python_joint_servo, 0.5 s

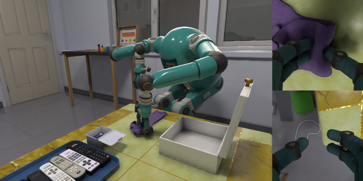R joints 116 38 -67 118 82 -100 84, 416 16 127, -1 0 -100, 94 33 0, 27, tips 0 -22 145, 12 22 146, -12 21 146. L joints 87 77 -53 80 -85 77 97, 599 348 24, -5 -22 -97, 24 94 -22, 17, tips 0 18 145, 12 -15 147, -12 -18 146. Torso joints 137. Base. Camera 965 977 413, -45 -85 -27, -88 48 -3
right.servo_j([2.024, 0.664, -1.163, 2.055, 1.433, -1.739, 1.472])
right.gripper.move(0.027)
right.move_thumb(0.000, -0.022, 0.145)
right.move_index(0.012, 0.022, 0.146)
right.move_middle(-0.012, 0.021, 0.146)
left.servo_j([1.526, 1.350, -0.918, 1.401, -1.480, 1.340, 1.692])
left.gripper.move(0.017)
left.move_thumb(0.000, 0.018, 0.145)
left.move_index(0.012, -0.015, 0.147)
left.move_middle(-0.012, -0.018, 0.146)
torso.move(0.137)
base.move(0.000, 0.000, 0.000)

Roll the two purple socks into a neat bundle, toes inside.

right.move_index(0.012, 0.021, 0.146)
right.move_middle(-0.012, 0.022, 0.146)
left.servo_j([1.528, 1.349, -0.919, 1.422, -1.485, 1.339, 1.715])
left.gripper.move(0.003)
left.move_thumb(0.000, 0.010, 0.146)
left.move_index(0.012, -0.006, 0.147)
left.move_middle(-0.012, -0.012, 0.147)
